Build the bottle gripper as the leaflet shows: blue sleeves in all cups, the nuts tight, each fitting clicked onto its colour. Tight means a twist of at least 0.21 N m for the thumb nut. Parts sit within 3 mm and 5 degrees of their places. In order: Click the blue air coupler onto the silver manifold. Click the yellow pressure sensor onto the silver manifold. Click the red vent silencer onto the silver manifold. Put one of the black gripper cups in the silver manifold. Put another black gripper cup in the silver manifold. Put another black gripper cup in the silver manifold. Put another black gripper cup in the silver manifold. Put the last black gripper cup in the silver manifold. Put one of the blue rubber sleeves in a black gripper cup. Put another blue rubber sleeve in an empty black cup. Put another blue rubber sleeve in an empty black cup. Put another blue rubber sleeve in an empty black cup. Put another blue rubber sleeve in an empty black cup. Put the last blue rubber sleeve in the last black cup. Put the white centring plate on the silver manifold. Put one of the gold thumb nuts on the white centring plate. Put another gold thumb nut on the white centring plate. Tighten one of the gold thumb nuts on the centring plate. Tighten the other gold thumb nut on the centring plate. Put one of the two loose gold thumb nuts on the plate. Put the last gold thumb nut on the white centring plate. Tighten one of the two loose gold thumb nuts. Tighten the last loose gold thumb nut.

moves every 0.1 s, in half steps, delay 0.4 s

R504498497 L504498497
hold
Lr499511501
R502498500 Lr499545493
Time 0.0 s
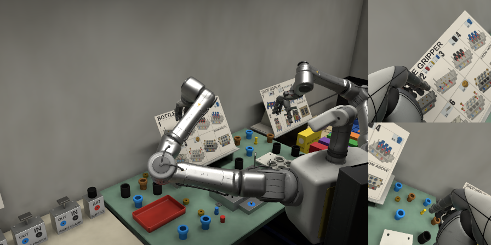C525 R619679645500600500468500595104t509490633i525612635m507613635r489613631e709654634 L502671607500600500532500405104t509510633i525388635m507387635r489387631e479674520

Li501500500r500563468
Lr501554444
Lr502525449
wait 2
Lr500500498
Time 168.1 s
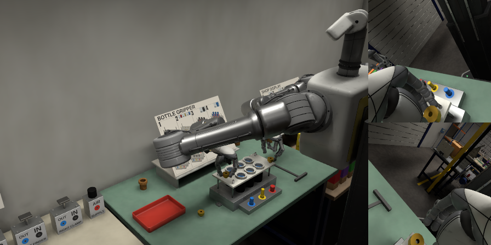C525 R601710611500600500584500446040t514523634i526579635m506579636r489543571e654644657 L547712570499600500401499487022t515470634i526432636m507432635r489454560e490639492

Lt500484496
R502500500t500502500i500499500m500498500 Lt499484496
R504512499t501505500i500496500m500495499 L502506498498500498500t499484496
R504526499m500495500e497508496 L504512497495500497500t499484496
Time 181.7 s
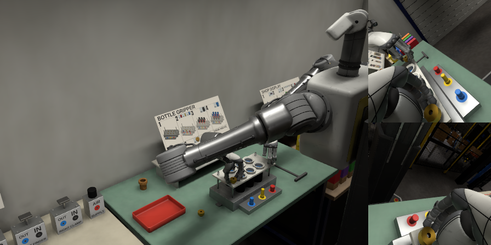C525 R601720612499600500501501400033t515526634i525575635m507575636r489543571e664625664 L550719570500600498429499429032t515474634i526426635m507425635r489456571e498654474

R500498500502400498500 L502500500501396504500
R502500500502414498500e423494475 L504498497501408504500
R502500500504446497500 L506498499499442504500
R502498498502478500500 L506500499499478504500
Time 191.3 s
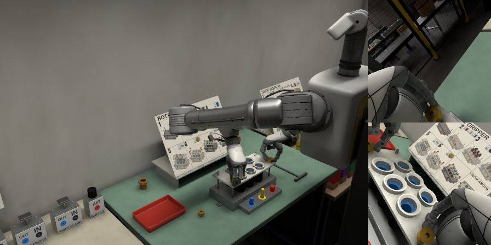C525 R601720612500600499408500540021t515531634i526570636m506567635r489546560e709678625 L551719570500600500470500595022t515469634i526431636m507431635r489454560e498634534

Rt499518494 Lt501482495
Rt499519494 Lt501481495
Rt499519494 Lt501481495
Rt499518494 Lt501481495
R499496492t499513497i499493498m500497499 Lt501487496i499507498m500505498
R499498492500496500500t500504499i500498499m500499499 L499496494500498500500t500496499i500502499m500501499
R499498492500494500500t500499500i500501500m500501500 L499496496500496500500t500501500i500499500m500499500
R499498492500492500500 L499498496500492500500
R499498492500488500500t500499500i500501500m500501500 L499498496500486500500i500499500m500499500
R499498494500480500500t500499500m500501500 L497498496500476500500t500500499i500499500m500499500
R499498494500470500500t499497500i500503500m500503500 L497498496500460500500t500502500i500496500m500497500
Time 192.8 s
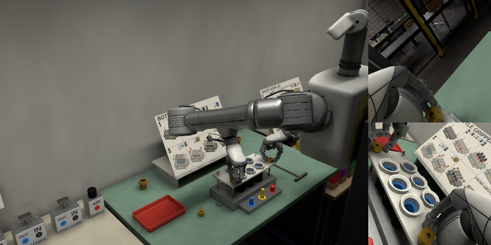C525 R601720612500600500404500528026t515529634i526572636m506570635r489546560e710673630 L551719570500600500455500589026t515472634i526429636m507429635r489454560e496634530

R500496500498420500500t500501500r500497507 L499498496502400500500r500501506e479498402
R500496500498420500500r500497507 L499498496502398500500t500499500r500500507
R500496500498422498500r500499506 L499498496502398498500r500501506
R500496500500422498500r500500504 L501498496502400498500t500499500
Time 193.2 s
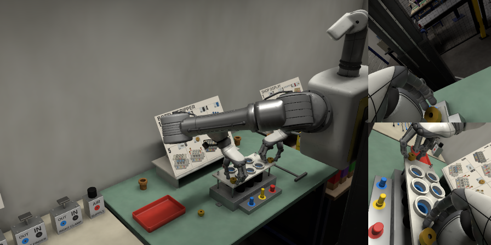C525 R601720611500600501403500477033t514526634i526575636m506574635r489546560e706654647 L551719570499600500410500544033t514475634i526425636m507426635r489454561e490635512

R500496500500420498500 L501498496504400499500r500501503
R500496498498420498500r500500501e396452523 L503498495504400499500
R499496496498420498500r500500501 L505498495504400499500e564614387
R499496496500420498500 L506498497504398501500
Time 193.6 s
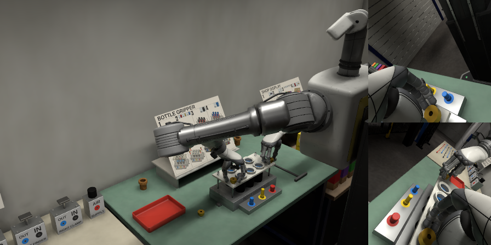C525 R601720612500600501432500427033t515526634i526575636m507575635r489543569e689632661 L550719569499600498404499471033t514474634i526425636m507425635r489456569e489636491

R500496498500420498500 L504500499505398503500
R500498498500418498500 L502500500503398504500
R500500498502418498500 L502500500503398504500
R500498498502422498500e413500489 L502498500501400504500
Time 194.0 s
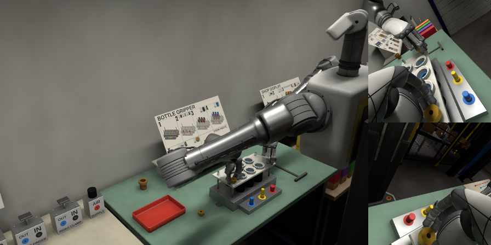C525 R601720612499600500483500401033t515526634i526575636m507575635r489543571e671625664 L551719569501600498448499414032t515473634i526425636m507425635r489456571e501657469

R502498498502428498500 L504498499501406504500
R502498500502438498500 L504498499501422504500e601576542
R502498500502462498500 L504498499499454504500
L504500499498484502500
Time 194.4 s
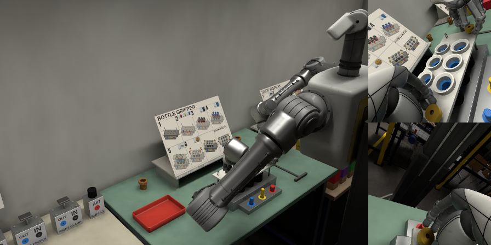C525 R601720612499600500541500409033t515526634i526575636m507575635r489543571e654626662 L551719569501600500521499402032t515473634i526425636m507425635r489456571e526684464

L502500498
hold
hold
hold
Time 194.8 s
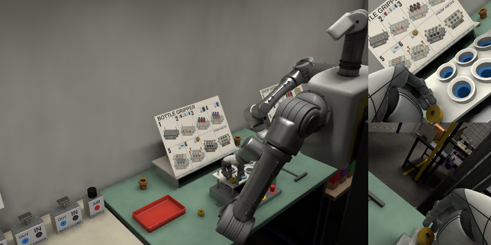C525 R601719612500600500571500429033t515526634i526575636m507575635r489543571e646626661 L551719569501600500562500422032t515473634i526425636m507425635r489456571e540694469

L504498501
L505498503
hold
hold
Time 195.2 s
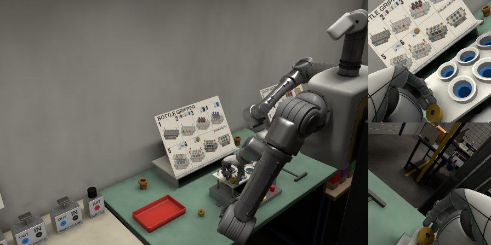C525 R601719612500600500571500429033t515526634i526575636m507575635r489543571e646626661 L551719569500600500562500422032t515473634i526425636m507425635r489456571e540694469

Ri500499500 L502500498t500499500i500501500
R502500498t501504500i500495500m500496500 Lt501495500i500505500m500504500
R502500498500502500500t501507500i500492500m500492500 L500500500500502500500t501492500i500508500m500507500
Rt502510500i500494500m500490500 L500500500500504500500t501495500i500506500m500510500
R502498498500504500500t500499500i500499500m500495500 L500498500500506500500t500500499i500501500m500505500
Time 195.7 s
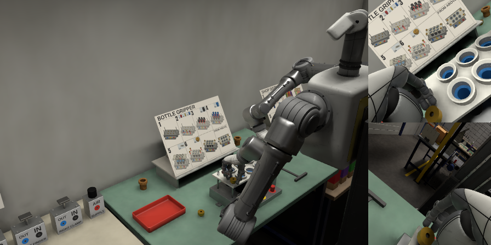C525 R601719612500600500571500429033t515526634i526575636m507575635r489543571e646626661 L551719570500600500562500422032t515473634i526425636m507425635r489456571e540695470

R502498498500506500500t500504499i499496499m500499499 L502498498500510500500t501492498i499504499m499501499
R502500500500508500500t501511497i499493498m500496497r500500498 L502500498500514502500t502485496i499507498m499503497r500500497
R502500500500514500500t501514496i499492498m500495497r500500497 L502498498500522500500t502479494i499509497m499506496
R502498498500524500500t501513497r500500497 L502498498500536500500t502481495r500500497
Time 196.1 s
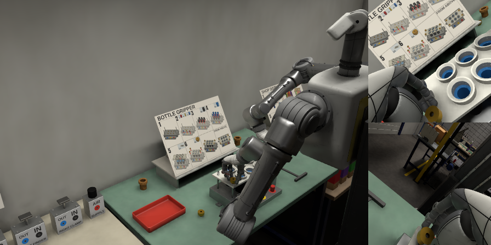C525 R601719611500600500570500428024t515530635i526571636m507569636r489543571e646626661 L551719570500600500560500420024t515471635i526430636m507431636r489456571e539694470

R502498500500540500500t501514496i498491498m500494498r500500497 L502498500502564500500t502482495i498510497m500507498r500500497e410432477
R504498499500554500500t501516496r500500497 L502498500502590500500t501482495r500500497
R504498499500562500500t502517495i498490497m499494498r500500497e558498510 L500498500500602498500t501482495r500500497
R504498499500564502500t502519495m499494498r500500497 L502498500500604498500t501482495r500499497
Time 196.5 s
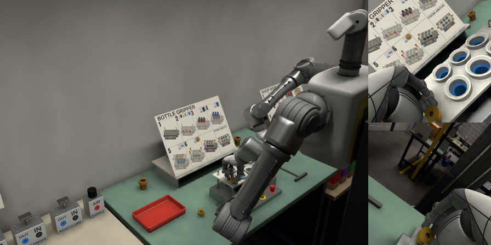C525 R601720611500600500561500421022t515531634i526569636m507568635r489543569e649627661 L551719569500600499545500411022t515469634i526430636m506431635r489456568e533690467

R504498499500564502500t502519495r500501497 L502498500502604498500t501482495r500499497
R504498499498564502500t502519494r500501497 L502498500501604496500t501482495r500499497
R504498497498564502500t502519494r500501497e557496502 L502498500499602496500t501482495r500499497
R506498497498564502500t502519494r500501498 L502498500500602498500t501482495e439380622
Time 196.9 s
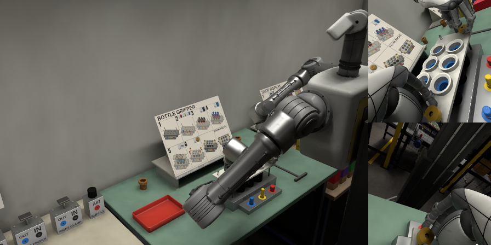C525 R600720612501600501522501402021t515530634i526569636m506567635r489543565e661626663 L551719570499600499476499403021t515469634i526431635m506431635r489456565e507666467

R506498497500564502500t501518495 L502498500498602498500t501482495r500499499
R506498497500564502500t501518495r500502499 L502498500498602498500t501482495r500499499e486444621
R503498495498564502500t501518495 L502498498498604498500t501482495
R503498495498564502500t501519495 L504498497498606498500t500482495
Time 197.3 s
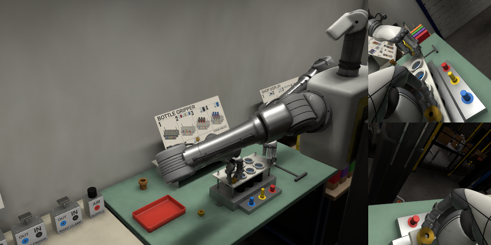C525 R600720612501600500475500403021t515531634i526569636m506566635r489545561e674625664 L551719570499600501415499447021t515469634i526431635m506431635r489454561e490639486

R505498493500564502500t501518495 L504498499498606500500t500482495
R503498493500564502500t501519494 L504498497498604500500t500482495
R503498493500564502500t501518494 L504498497498604502500t500482495e532496604
R503498493500564502500t501519494 L504498497498604502500t500482495
